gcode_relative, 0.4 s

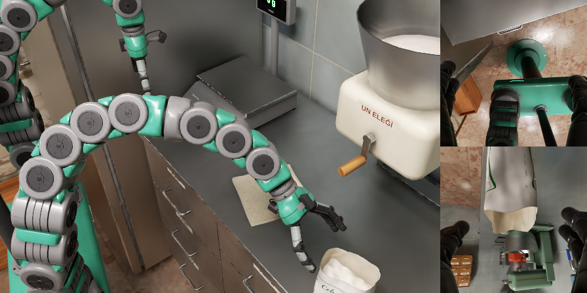R 633 -455 1124, 35 -57 -74, 85 53 0, 109, tips 0 -62 146, 12 63 147, -12 63 147. L 410 148 1266, 0 0 -100, -11 -99 0, 126, tips 0 75 145, 12 -74 147, -12 -74 147. Camera 243 -952 1966, 24 71 -66, 92 -38 -6

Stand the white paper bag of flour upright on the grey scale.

T1 G91 G1 X18.6 Y-33.5 Z-39.8 A0.0 B0.0 C0.0 S101.5
T1 M100 (thumb) 0.0 4.0 -0.2
T1 M100 (index) 0.0 -6.1 -0.3
T1 M100 (middle) 0.0 -6.1 -0.3
